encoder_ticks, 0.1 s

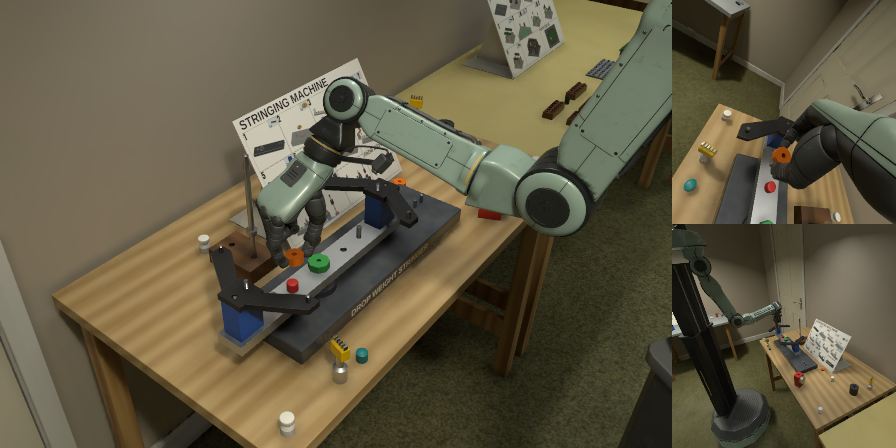R joints -35 12 89 34 -88 -67, 410 381 205, 0 -1 -100, -26 96 -1, 14, tips 19 33 148, 20 79 150, 8 54 76, -13 52 68. Torso joints 839. Base. Camera -418 601 895, 76 -27 -59, -33 -94 1
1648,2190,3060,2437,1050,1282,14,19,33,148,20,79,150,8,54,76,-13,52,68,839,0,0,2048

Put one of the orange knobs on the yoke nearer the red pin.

1618,2241,3025,2443,1022,1269,0,20,42,146,21,70,148,8,53,76,-13,52,68,839,0,0,2048
